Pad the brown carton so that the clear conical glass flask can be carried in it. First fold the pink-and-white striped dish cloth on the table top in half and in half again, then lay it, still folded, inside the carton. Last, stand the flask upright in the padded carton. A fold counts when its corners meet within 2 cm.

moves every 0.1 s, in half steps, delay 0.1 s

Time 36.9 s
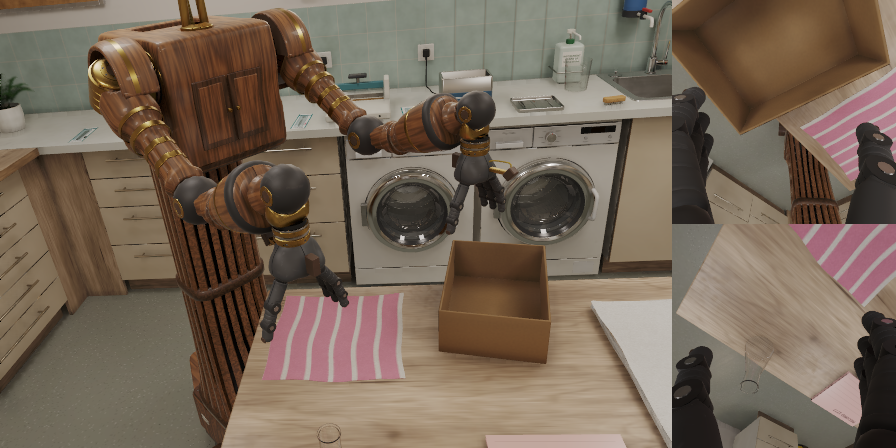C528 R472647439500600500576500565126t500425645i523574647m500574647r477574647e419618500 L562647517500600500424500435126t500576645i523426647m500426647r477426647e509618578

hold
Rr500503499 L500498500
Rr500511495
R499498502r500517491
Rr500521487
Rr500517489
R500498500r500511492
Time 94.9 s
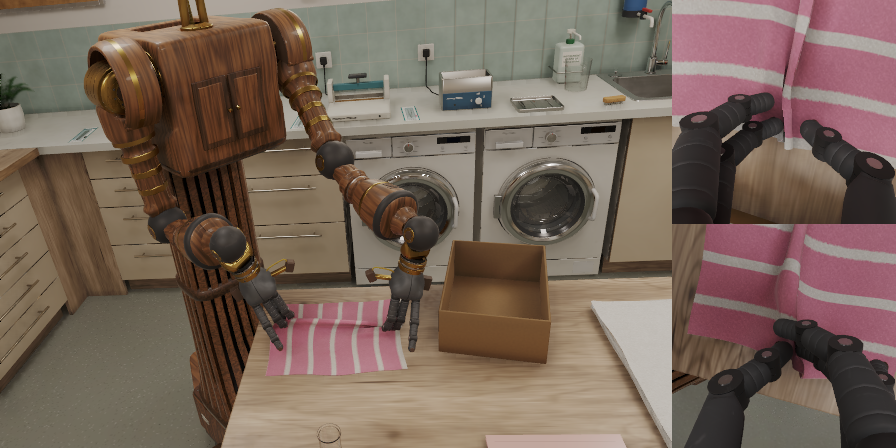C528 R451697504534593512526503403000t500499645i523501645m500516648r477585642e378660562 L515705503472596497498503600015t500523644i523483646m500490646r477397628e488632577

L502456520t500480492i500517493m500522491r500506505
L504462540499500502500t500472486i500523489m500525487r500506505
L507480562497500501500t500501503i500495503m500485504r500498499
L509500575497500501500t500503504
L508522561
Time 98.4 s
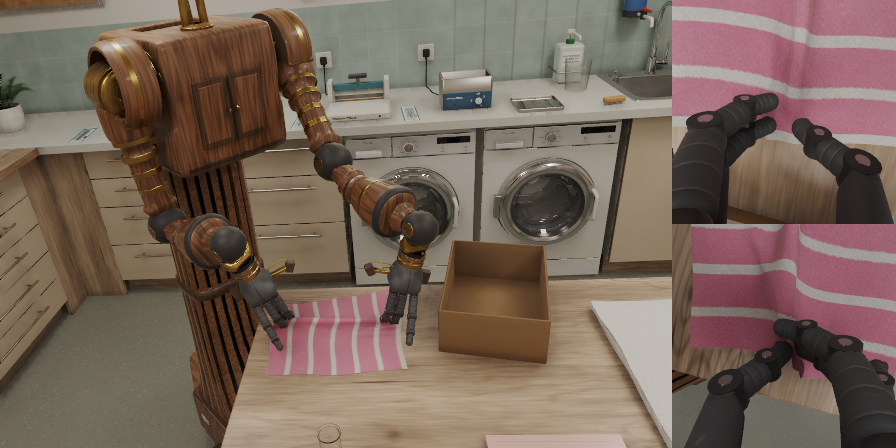C528 R451697504534593512526503403000t500499645i523501645m500516648r477585642e378660562 L515703507471596502499497600013t500516645i523486647m500486646r477398629e487633577

L500516500
L498512499
L500508500
hold
hold
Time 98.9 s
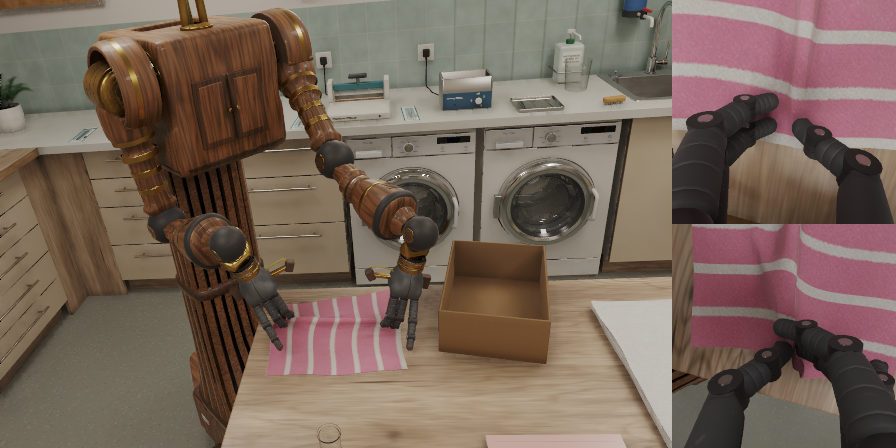C528 R450697504534593511526503403000t500499645i523501645m500516648r477585642e378660562 L515706506471596502498498600013t500516645i523486647m500486646r477398629e488632576

L499506502m500499501
hold
hold
Lt500496501i500505500m500503501
L499506502498500499500m500504501
Lt500495500i500506500
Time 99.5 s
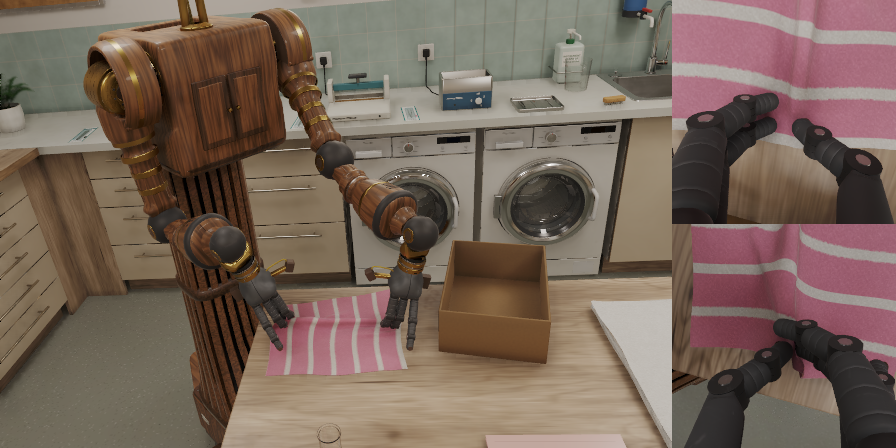C528 R451697504534593512526503403000t500499645i523501645m500516648r477585642e378660562 L515706506471596502498498600012t500516645i523487647m500486646r477398629e488632577

Lt500494500i500506500m500506500
Lt500493499i500506499m500506499
Li500506499m500506499
Lt500493500i500505500m500506500
Lt500494499i500504500m500505500
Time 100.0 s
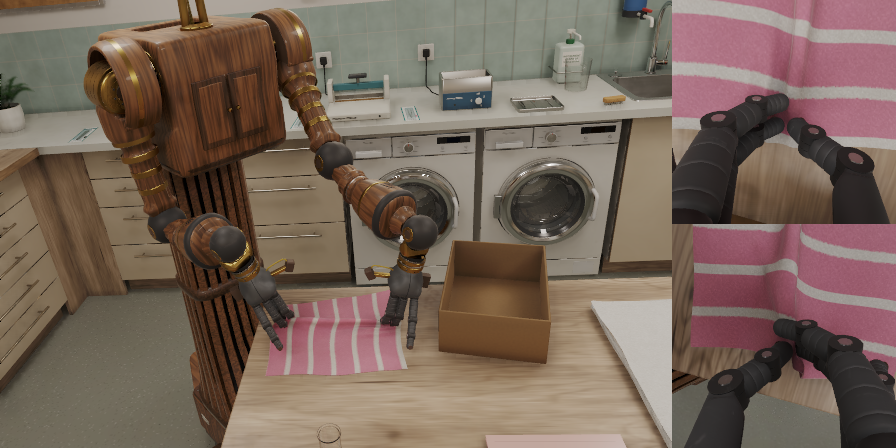C528 R451697504534593511526503403000t500499645i523501645m500516648r477585642e378660562 L515706507472596501498498600000t500511645i523496646m500493647r477398629e487633577

Lt500494499i500503500m500505500
Lt500493499m500505499
Lt500493499
Lt500493499
Lt500495498i500502500m500505498
Lt500491495i500505498m500509496r500503503
L497504498i500504498m500508496r500504503
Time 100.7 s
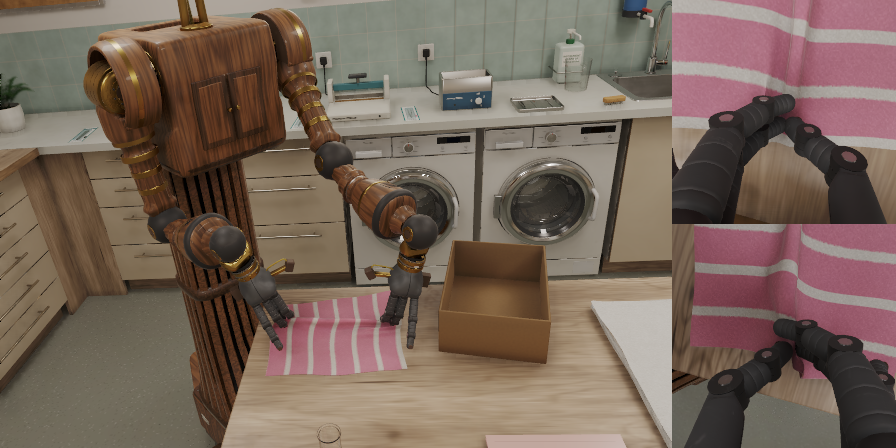C528 R451697504534593511526503403000t500499645i523501645m500516648r477585642e378660562 L515705507472596501498498600000t500509646i523500646m500495648r477398629e487633577

L498486499499500502500t500500498i500493500m500498498r500502502
L498468499501500503500t500513500i500478502m500485499r500499499
L499456502501500503500t500519500i500473502m500481499r500496497
R501492503 L499454502i500478501m500483500
R503478502502500497500 L499462502501500503500i500488500
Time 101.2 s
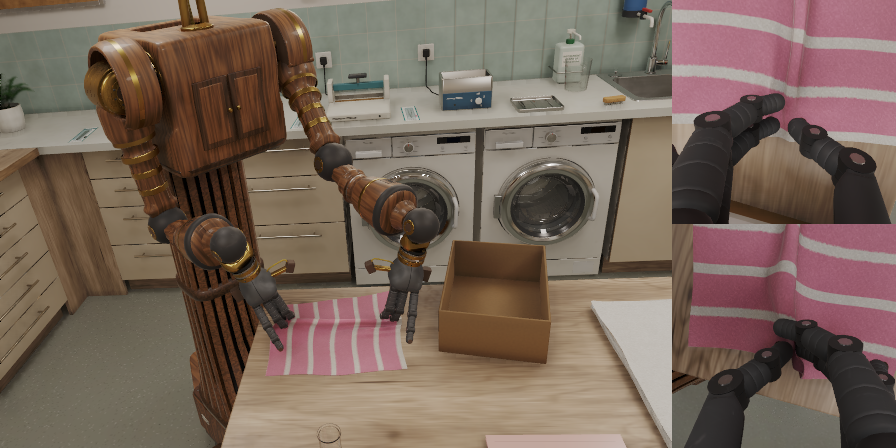C528 R451697504534593512526503403000t500499645i523501645m500516648r477585642e378660562 L515698506470596501498498600020t500519645i523483647m500482647r477399630e486634578

R507466500505500496500 L500472500
R508460498505500496500 L501486498
R508458498505500496500
R507460500504500498500
R506458501504500498500
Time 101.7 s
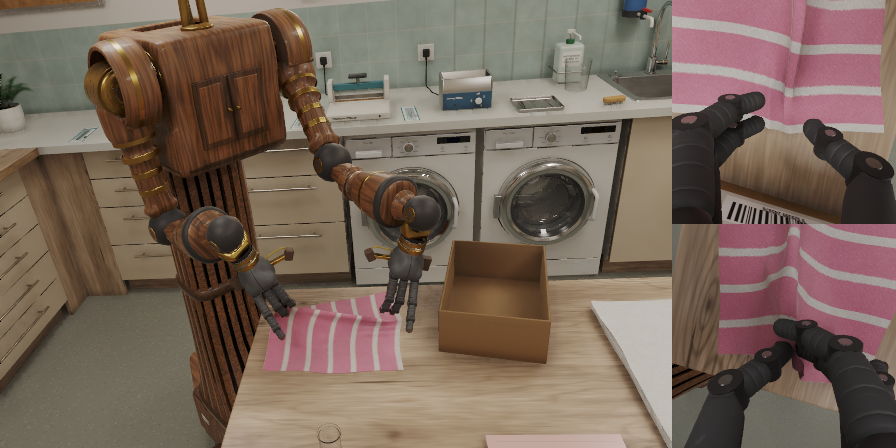C528 R453688504537592515526505403000t500499645i523501645m500516648r477584642e379660559 L515694506469595502498498600034t500527645i523475647m500475647r477397629e486634577

R508458502504500498500
R507460500502500497500
R507464500502500497500
R504472500
R503486499503500499500
